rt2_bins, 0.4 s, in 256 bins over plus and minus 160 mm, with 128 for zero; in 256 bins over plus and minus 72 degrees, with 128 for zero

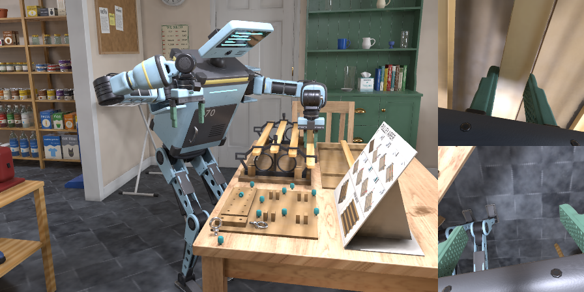R 402 -380 1007, 0 0 -100, 0 -100 0, 110. L 530 188 846, 1 0 -100, 81 59 0, 29. Base. Camera 1524 -1217 1250, -73 64 -23, 66 75 -2

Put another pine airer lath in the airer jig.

0 128 128 128 128 128 128 0 111 152 128 128 128 128 252 128 128 128
